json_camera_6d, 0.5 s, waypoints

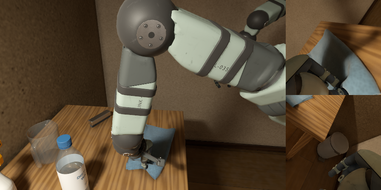R 347 -42 855, 26 91 33, -84 5 53, 16, tips 12 19 104, 12 59 105, 5 37 63, -8 34 55. L 11 219 644, 5 87 48, -30 47 -83, 0, tips 12 -28 105, 14 -41 105, 5 -36 63, -9 -34 56. Camera 504, -2 -89 -45
{"right": {"position": [0.347, -0.042, 0.855], "rotation": [-0.470, 0.414, -0.780, -0.845, 0.046, 0.533], "gripper": 0.016, "thumb": [0.012, 0.019, 0.104], "index": [0.012, 0.059, 0.105], "middle": [0.005, 0.037, 0.063], "ring": [-0.008, 0.034, 0.055]}, "left": {"position": [0.011, 0.219, 0.644], "rotation": [0.952, 0.108, -0.285, -0.302, 0.473, -0.828], "gripper": 0.000, "thumb": [0.012, -0.028, 0.105], "index": [0.014, -0.041, 0.105], "middle": [0.005, -0.036, 0.063], "ring": [-0.009, -0.034, 0.056]}}

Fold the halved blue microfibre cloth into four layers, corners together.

{"right": {"position": [0.347, -0.042, 0.855], "rotation": [-0.470, 0.413, -0.781, -0.845, 0.046, 0.533], "gripper": 0.016, "thumb": [0.012, 0.019, 0.104], "index": [0.012, 0.059, 0.105], "middle": [0.005, 0.037, 0.062], "ring": [-0.008, 0.034, 0.055]}, "left": {"position": [0.012, 0.196, 0.636], "rotation": [0.952, 0.108, -0.286, -0.302, 0.474, -0.827], "gripper": 0.000, "thumb": [0.014, -0.043, 0.100], "index": [0.016, -0.029, 0.100], "middle": [0.005, -0.036, 0.060], "ring": [-0.009, -0.034, 0.053]}}
